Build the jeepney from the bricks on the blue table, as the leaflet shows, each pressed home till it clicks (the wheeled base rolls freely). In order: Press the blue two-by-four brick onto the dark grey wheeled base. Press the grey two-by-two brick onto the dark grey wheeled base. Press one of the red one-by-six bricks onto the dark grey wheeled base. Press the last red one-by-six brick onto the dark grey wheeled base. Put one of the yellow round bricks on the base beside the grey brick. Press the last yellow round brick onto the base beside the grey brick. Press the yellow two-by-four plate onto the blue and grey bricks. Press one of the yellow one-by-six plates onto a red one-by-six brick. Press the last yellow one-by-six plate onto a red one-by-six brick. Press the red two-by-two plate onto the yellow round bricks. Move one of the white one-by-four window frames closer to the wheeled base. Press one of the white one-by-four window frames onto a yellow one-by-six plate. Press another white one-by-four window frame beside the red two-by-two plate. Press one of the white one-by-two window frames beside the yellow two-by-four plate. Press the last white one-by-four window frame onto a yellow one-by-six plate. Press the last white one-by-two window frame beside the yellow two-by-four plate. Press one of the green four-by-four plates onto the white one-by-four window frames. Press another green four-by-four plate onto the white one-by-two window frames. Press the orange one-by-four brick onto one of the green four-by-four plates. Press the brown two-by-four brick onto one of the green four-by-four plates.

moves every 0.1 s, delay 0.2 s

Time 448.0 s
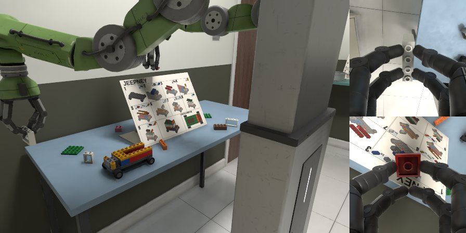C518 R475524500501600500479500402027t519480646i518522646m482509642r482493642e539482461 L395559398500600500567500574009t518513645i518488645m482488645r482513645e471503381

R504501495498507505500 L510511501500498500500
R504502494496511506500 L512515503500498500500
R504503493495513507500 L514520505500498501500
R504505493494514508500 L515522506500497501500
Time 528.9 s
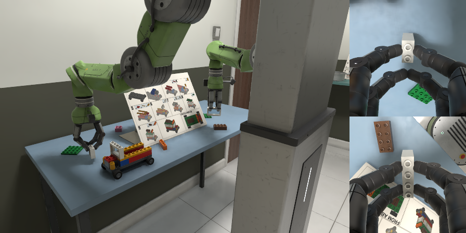C518 R548571502502600500494501400010t519488646i518513646m482513646r482487646e576509430 L426587435499600500411499454010t518513646i518486646m482494643r482506643e485514386

L513491501500518500500
L513492501500517500500
L513491501500518500500i499516494m500507497r500493497
L514492501500518499500
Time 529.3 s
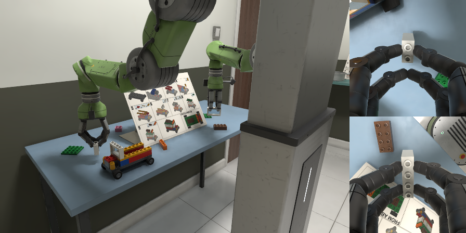C518 R548571502502600500494501400010t519488646i518513646m482513646r482487646e576509430 L431584436499600500402499479010t518513646i518486646m482494643r482506643e488514384

L513491501500518499500i499515494
L513491500500517500500i499515493
L513491501500517500500i499515494e507503495
L514492501499518500500i499515494m500506498r500494498
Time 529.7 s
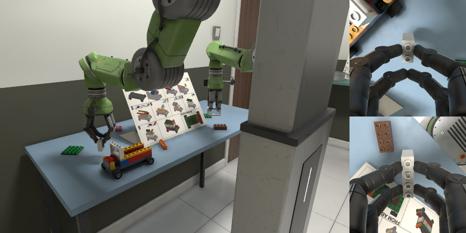C518 R548571502502600500494501400010t519488646i518513646m482513646r482487646e576509430 L436580436499600500400499505010t518513646i518487646m482494643r482506643e491514382

L514491501499518500500i499514495
L514491501500517499500i499514494
L513491501500517499500i498514494
L513491501500518500500t500491496i498514494m500505497r500495497
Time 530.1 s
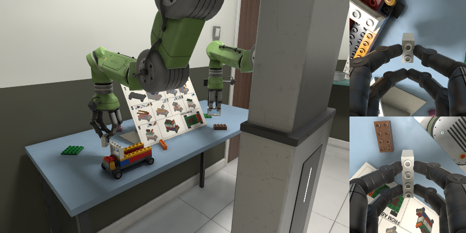C518 R548571502501600500494501400010t519488646i518513646m482513646r482487646e576510430 L442576437499600500405499531010t518513646i518486647m482494644r482506644e494515380

L514492500500518500500i498513495r500495498
L516493498500517499500i498513495m500505498
L518494496500517499500i498513495
L520496494500517500500t500490496i498514494
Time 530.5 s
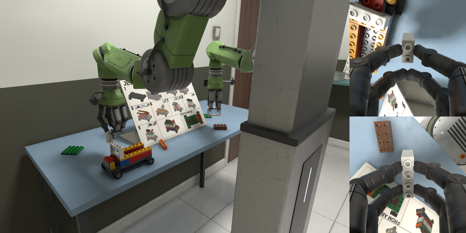C518 R548571502501600500494501400010t519488646i518513646m482513646r482487646e576510430 L448573437499600500416499554010t518513646i518487646m482494644r482506644e497515377

L520499491500514500500i498514494m500506497
L519503488500510499500i498513494
L517506489500507499500i498513495m500505498
L513507491500505500500i498513495
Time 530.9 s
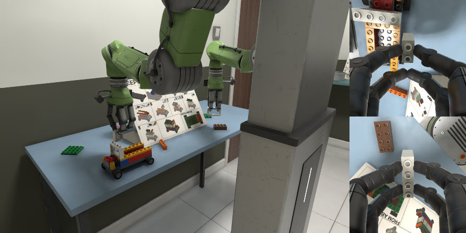C518 R548571502501600500494501400010t519488646i518513646m482513646r482487646e576510430 L456573433499600500429500570010t518513646i518487646m482494644r482506644e501515371

L507507495i498513495m500505498
L503507498i498513495
L501505500i498513495
Lt500491497i498513495
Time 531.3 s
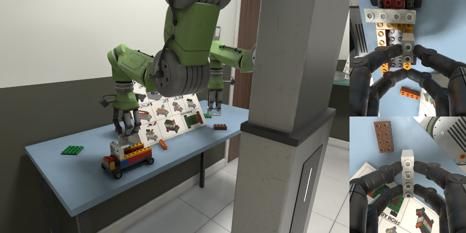C518 R548571502501600501494501400010t519488646i518513646m482513646r482487646e576510430 L460576431499600500432500573010t518513646i518486646m482494644r482506644e503515368

L500501499i498513495
Li498513495
Li498512495m500504498r500496498
Lt500492496i497512495
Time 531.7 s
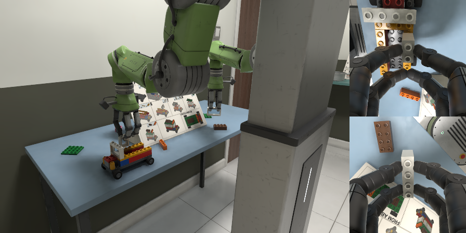C518 R548571502501600500494501400010t519488646i518513646m482513646r482487646e576510430 L460577431499600500432500573010t518513647i518486646m482494644r482506644e503515368

Li497511496m500503499r500497499
Lt501493497i497510496m500502499r500498499
L500500500t501492497i497511496m500503499r500497499
L500501500t500491497i497513495m500505498r500495498
L500502500501501500500t500490496i497514494m500506497r500494497
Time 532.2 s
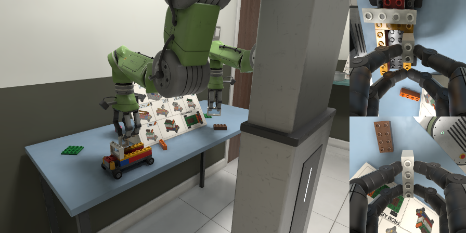C518 R548571502501600500494501400010t519488646i518513646m482513646r482487646e576510430 L460576431499600500432500573011t519513646i518486646m482493644r482506644e503515368

L501502499501501501500i497513494
L500502499t500491496i497513495m500505498r500495498
L500502499i497512495m500504498r500496498
L500501499501500500500i497512495
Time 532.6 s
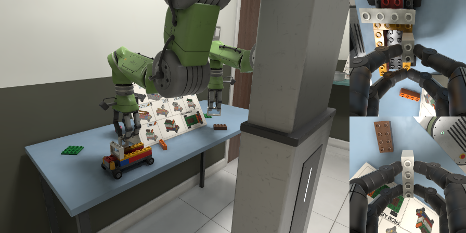C518 R548571502501600500494501400010t519488646i518513646m482513646r482487646e576510430 L460577431499600501433499574010t519513647i518486646m482494644r482506644e504515367

Li497512495
Li497513495
Li497513495m500505498r500495498
Li497514495
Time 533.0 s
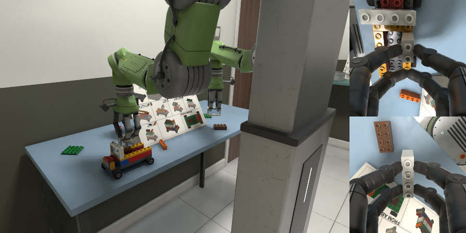C518 R548571502501600500494501400010t519488646i518513646m482513646r482487646e576510430 L459578431499600501433498574010t519513646i518486646m482494644r482506644e504515367

Li497514494
Li497514494
L501500500500501500500i497514495
L501500500500502500500i497513495
Lt500490496i498513495
L500500499500501500500i498514495
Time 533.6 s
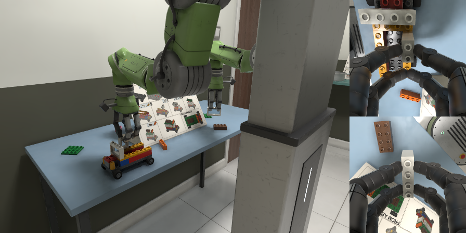C518 R548571502501600500494501400010t519488646i518513646m482513646r482487646e576510430 L460578431499600501434498575010t519513646i518486646m482494644r482506644e504515367

L500501499i498514495
Lt500491496i498514495
L500501500i498513495
Li498513495
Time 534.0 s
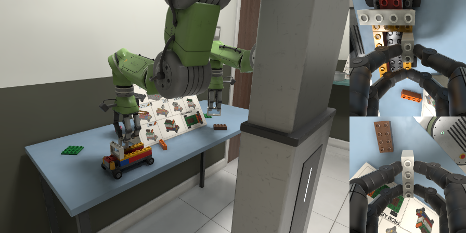C518 R548571502501600500494501400010t519488646i518513646m482513646r482487646e576510430 L460578431499600501434498575010t519513646i518486647m482494644r482506644e504515367

Li498513495
L501501499i498513495
Li498513495
Li498513495
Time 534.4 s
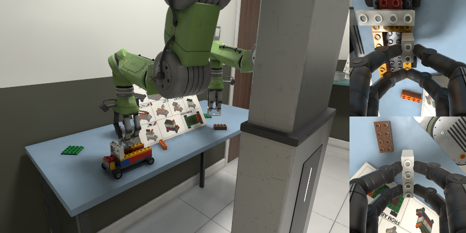C518 R548571502501600500494501400010t519488646i518513646m482513646r482487646e576510430 L460579431499600501434498575010t519513646i518486647m482494644r482506644e504515367

Li498513495
Li498513495
Li498513495
Li498513495
Li498514495
Li498514495
L500502499i498513495
L500503499i498513495
L500504499i498514495
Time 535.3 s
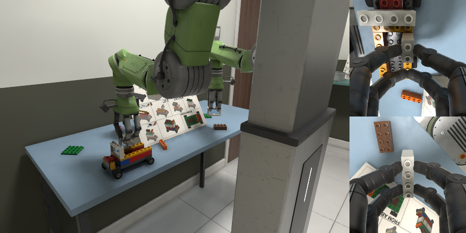C518 R548571502501600500494501400010t519488646i518513646m482513646r482487646e576510430 L460579431499600501434498575010t519513646i518486647m482494644r482506644e504515367

L501504500i498514494m500506497
L501504499i498514494r500494497
L500504499i498514494
L500504499t500490496i498514494m500507497r500493497
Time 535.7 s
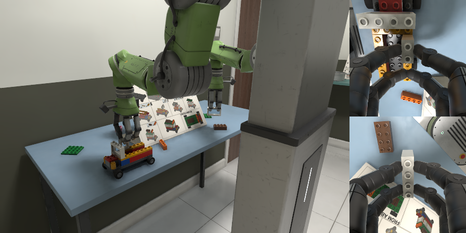C518 R548571502501600501494501400010t519488646i518513646m482513646r482487646e576510430 L460580431498600501434498575010t519513646i518486646m482494644r482506644e504516367

Lt500488496i498515494m500508497r500492497
Lt500488495i498517493m500509496r500491496
Li498517494
Li498516494m500508496r500492496
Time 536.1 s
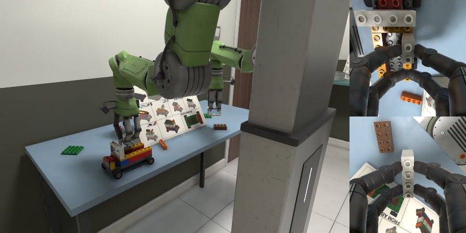C518 R548571502501600500494501400010t519488646i518513646m482513646r482487646e576510430 L460580431498600501434498575010t519513646i518487646m482494644r482506644e504516367

Li498515494
Lt500489495i498515494
Lt500489496i498515495m500507497r500493497
L501502499i498515495
L501501499i498516494m500508496
L500500499t500492497i499512496m500506498r500494498
Lt500497499i500504499m500502499r500498499
Lt500500499i500499500m500499500r500501500
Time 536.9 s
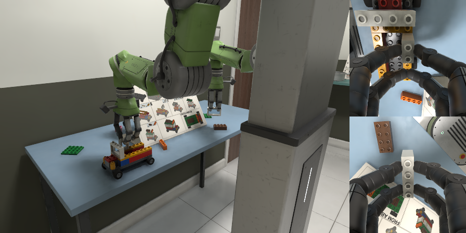C518 R548571502501600500494501400010t519488646i518513646m482513646r482487646e576510430 L460580431498600501434498575010t519513646i518487646m482494644r482506644e504516367

Lt500501500i500499500m500499500r500501500
Lt500502500i500498500m500498500r500502500
Lt500502500i500498500m500498500r500502500
Lt500506500i500494500m500492501r500508501
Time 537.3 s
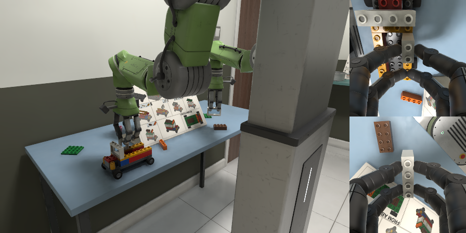C518 R548571502501600500494501400010t519488646i518513646m482513646r482487646e576510430 L460580431499600501434498575014t519515646i518485647m482492644r482507644e504516367

L500500500t500511500i500489500m500485502r500515502
Lt499509500i500491500m500485502r500515502
Lr500511501
Lm500494501r500506501
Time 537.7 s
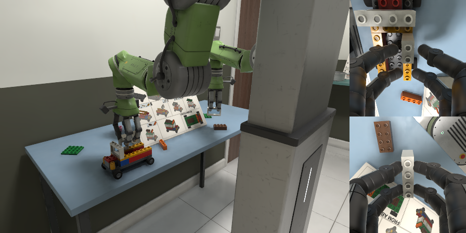C518 R548571502501600500494501400010t519488646i518513646m482513646r482487646e576510430 L460580431499600501434498575032t519524646i518476647m482480646r482519646e504516367

hold
hold
Lr500501500
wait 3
L501498500
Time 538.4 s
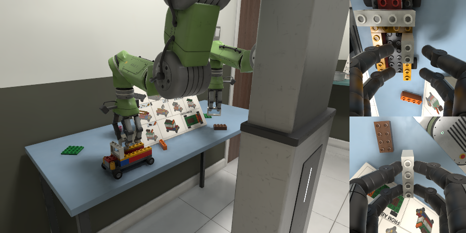C518 R548571502501600500494501400010t519488646i518513646m482513646r482487646e576510430 L460580431499600501434498575035t518526646i518474647m482475647r482526647e504516367

L501497500
L500495499
L500493499
L500491499
L500490500
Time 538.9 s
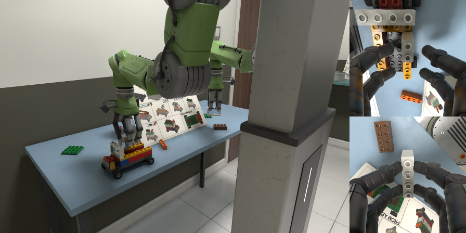C518 R548571502501600500494501400010t519488646i518513646m482513646r482487646e576510430 L460578431499600501434498575035t518526646i518474647m482475647r482526647e504515367

L500490500
L501492500
L501494500
L500496499
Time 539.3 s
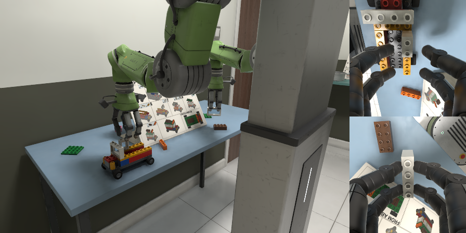C518 R548571502501600500494501400010t519488646i518513646m482513646r482487646e576510430 L460575431499600501434498575035t518526646i518474647m482475647r482526647e504515367

L500498499
hold
hold
R498499501e500494502 L497495498e500493501
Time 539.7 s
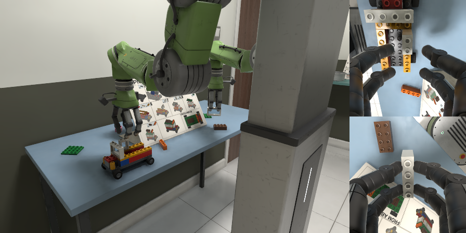C518 R548571502501600500494501400010t519488646i518513646m482513646r482487646e576510430 L460573431499600501434498575035t518526646i518474647m482475647r482526647e504514367

R495499503500499500500 L492491497
R491499506500497500500m500480491r500519492 L485486494500497500500
R487498509500496500500 L479484492500493500500
R483496512500496501500 L476486491500488500500
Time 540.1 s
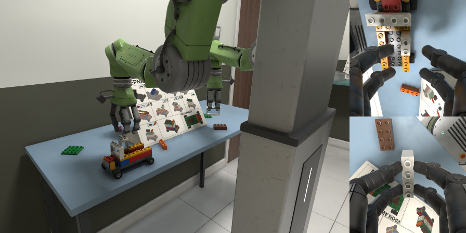C518 R546571503502600500496500400010t519488646i518513646m482513646r482487646e575509432 L456570430499600501433498574035t518526646i518474647m482475647r482526647e504512368

R482497513500495501500 L477492491500485500500
R481497512500495500500 L479495491500483500500
R478497510499494500500 L480495491500483500500
R474496504499492501500 L480496490499484500500
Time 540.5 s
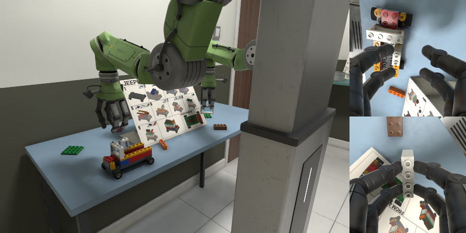C518 R537570509501600500504500400010t519488646i518513646m482513646r482487646e572509439 L445566426499600502418498557035t518526646i518474647m482475647r482526647e501512372

R471497495500490501500 L480496490500484500500
R470497483500490501500 L480496491500483501500
R471498474500490500500 L480496490500483501500
R472498470500489500500 L480496490500483500500
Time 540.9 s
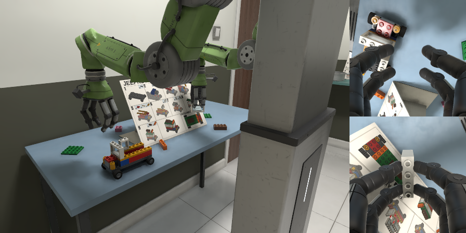C518 R526569507501600499516499401010t519488646i518513646m482513646r482487646e570509444 L438564423499600501407499538035t518526646i518474647m482475647r482526647e498511375

R472499469500489501500 L480496491500484500500
R472499469500489501500 L481496491499484500500
R472499469499489501500 L480496491499483500500
R472499469499490501500 L480496491500483500500
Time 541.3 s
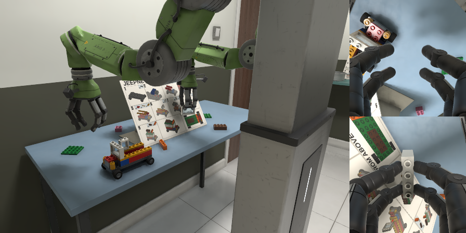C518 R514569495501600501532500405010t519488646i518513646m482513646r482487646e570509443 L429563419499600501401499515035t518526646i518474647m482475647r482526647e494510378

R472499470499490501500 L480496492500484501500
R472498470500489500500 L480496491500484501500
R472498470500489500500 L480496491500483500500
R472499470499489501500 L481496491500483500500
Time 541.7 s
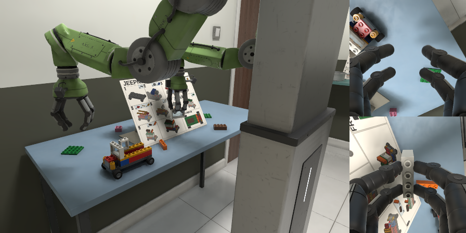C518 R501568482501600501546500411010t519488646i518513646m482513646r482487646e568508444 L420562416499600501401499490035t518526646i518474647m482475647r482526647e488509380

R472499470499490501500 L481496491500484500500
R474499470499491501500 L481496491500484500500
R475500470499492500500 L481495492499484500500
R476501471499493500500 L482495492499485501500
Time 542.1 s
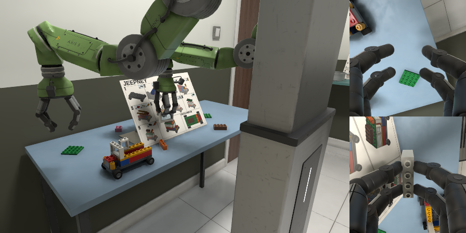C518 R489568469501600501559500419009t519488646i518513646m482513646r482487646e562508445 L411560412500600501406500466035t518526646i518474647m482475647r482526647e482507382

R478502470500494500500 L484496492500486501500
R480503469500496501500 L489498494500490500500
R482504470500497501500 L494498497500494500500
R483504470500498500500 L498498498
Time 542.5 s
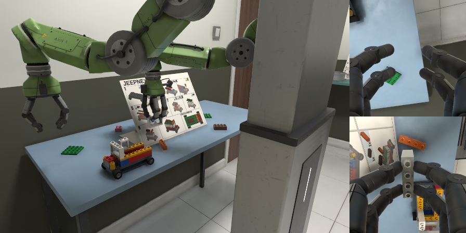C518 R479569457502600501565500424009t519488646i518513646m482513646r482487646e555507445 L404559409500600500414500448035t518526646i518474647m482475647r482526647e476505383

R483504470500498500500 L500498499500499501500
R484504470
R485504473
R488505480499499500500
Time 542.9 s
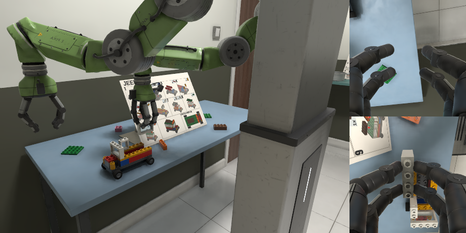C518 R471572444502600502568500426009t519488646i518513646m482513646r482487646e548506442 L403559409499600500416499446035t518526646i518474647m482475647r482526647e476505383

R492507488
R495507493
R498505496
R499503497
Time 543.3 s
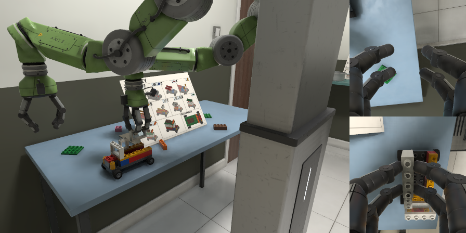C518 R467575438503600501568499427009t519488646i518513646m482513646r482487646e543506441 L403559409499600500416499446035t518526646i518474647m482475647r482526647e476505383

R500502498 L502499500
hold
R501500500
hold
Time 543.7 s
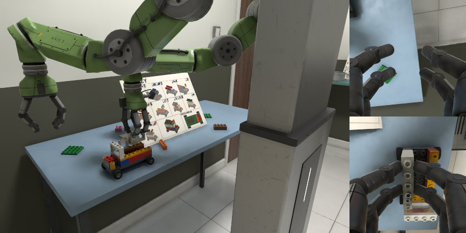C518 R466576437502600501568499427009t519488646i518513646m482513646r482487646e542506441 L403559409499600500416499446035t518526646i518474647m482475647r482526647e476505383

hold
R501499500
hold
hold
R502499501 L502499501
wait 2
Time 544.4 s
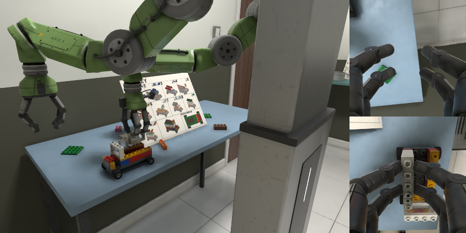C518 R466576437502600501568499427009t519488646i518513646m482513646r482487646e542506441 L403559409499600500416499446035t518526646i518474647m482475647r482526647e476505383

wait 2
R501500499
R500500499
R500501499
R500501499
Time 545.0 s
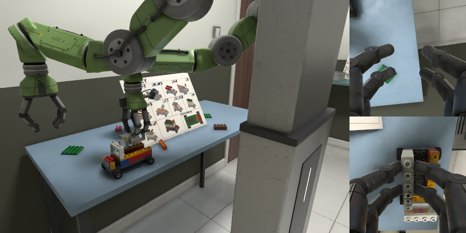C518 R466576437502600501568499427009t519488646i518513646m482513646r482487646e542506441 L404559409499600500416499446035t518526646i518474647m482475647r482526647e476505383

R500501498
R499501498
R500502498
R500502499
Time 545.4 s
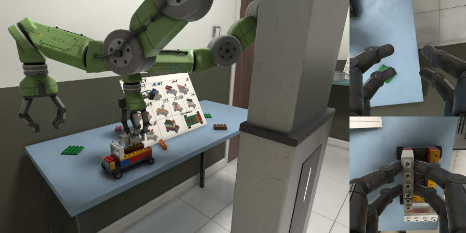C518 R465577437502600501568499427009t519488646i518513646m482513646r482487646e541506440 L404559409499600500416499446035t518526646i518474647m482475647r482526647e476505383

R500501499500501501500
R500500499
R501500499
hold
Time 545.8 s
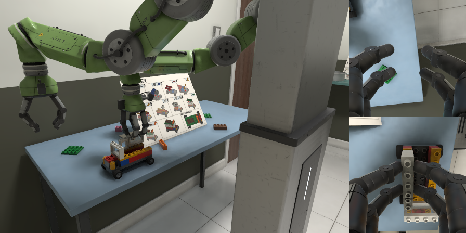C518 R465577436502600501568499426009t519488646i518513646m482513646r482487646e541506440 L403559409499600500416499446035t518526646i518474647m482475647r482526647e476505383

hold
hold
hold
R501500500
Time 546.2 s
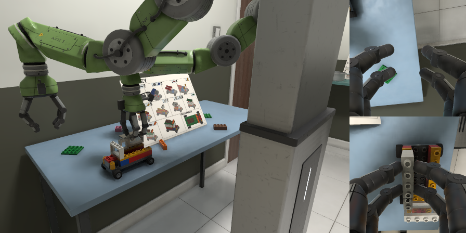C518 R465578436502600501568500426009t519488646i518513646m482513646r482487646e541506440 L404559409499600500416499446035t518526646i518474647m482475647r482526647e476505383

hold
hold
R501500500i501478490m501481491r501519491
R501501500
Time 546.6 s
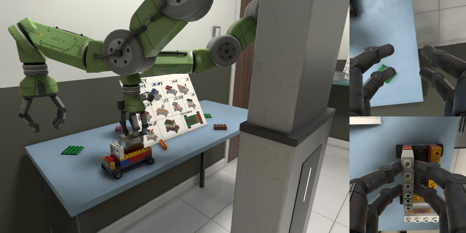C518 R465578436502600501568500426009t519488646i518513646m482513646r482487646e541506440 L404559409499600500416499446035t518526646i518474647m482475647r482526647e476505383

hold
R501501501
hold
R502501500
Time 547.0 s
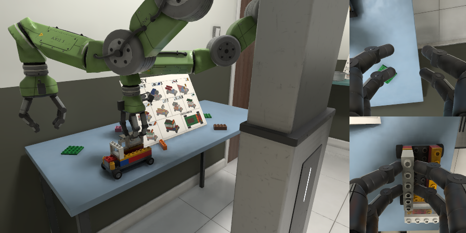C518 R465578436502600501568500426009t519488646i518513646m482513646r482487646e541506440 L404559409499600500416499446035t518526646i518474647m482475647r482526647e476505383

hold
hold
hold
hold
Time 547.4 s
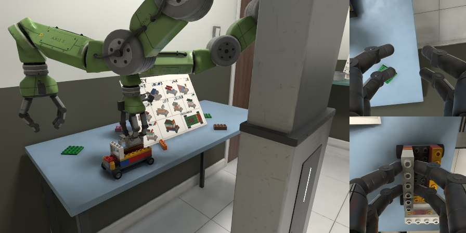C518 R465578436502600501568500426009t519488646i518513646m482513646r482488646e541506440 L404559409499600500416499446035t518526646i518474647m482475647r482526647e476505383

R502501500
R502502500
R502503500
R503503500
R503505500
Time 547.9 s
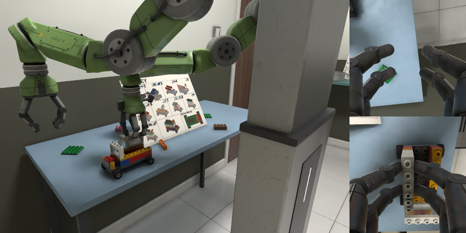C518 R465579436501600501568500426009t519488646i518513646m482513646r482488646e541506440 L404559409499600500416499446035t518526646i518474647m482475647r482526647e476505383

R504506500
R504507500 L501499500
R504507500i501477489m501480491r501519491
R504507500500500499500
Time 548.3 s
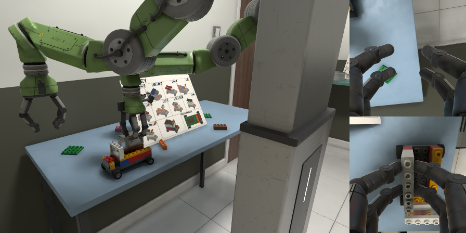C518 R465579436501600501568500426009t519488646i518513646m482513646r482488646e541506440 L404559409499600500416499446035t518526646i518474647m482475647r482526647e476505383

R505508500
R505509500
R505510500t499517491i501477489r501520491
R506510500t499518491i501476489m501479491r501521491
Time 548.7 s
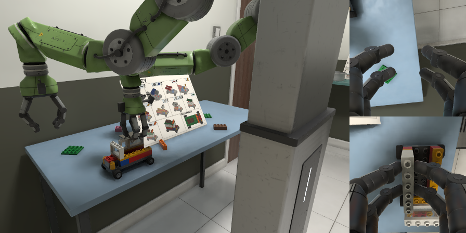C518 R465580436501600501568500426009t519488646i518513646m482513645r482488646e540506440 L404559409499600500416499446035t518526646i518474647m482475647r482526647e476505383

R506510500t500516492i500476488m500478489r500523488
Rt500517492i500474487m500476488r500525487
Rt500518492i500473487m500475488
Rt500519491i500473486m500475487r500527486
